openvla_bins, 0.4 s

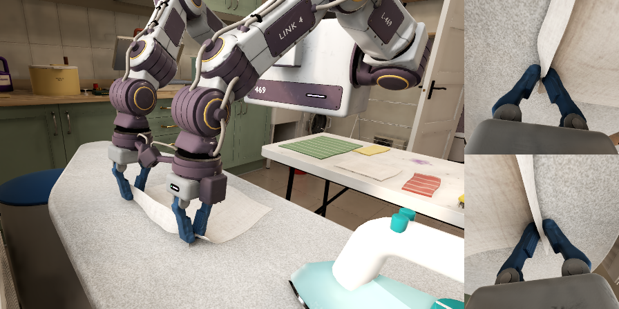R -189 71 525, -10 96 25, -66 12 -74, 3. L -58 113 411, -10 96 25, 66 -12 74, 3. Base. Camera 1135, 4 -95 -31

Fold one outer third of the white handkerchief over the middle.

133 117 130 86 115 164 20 133 117 131 85 114 163 19 128 128 128
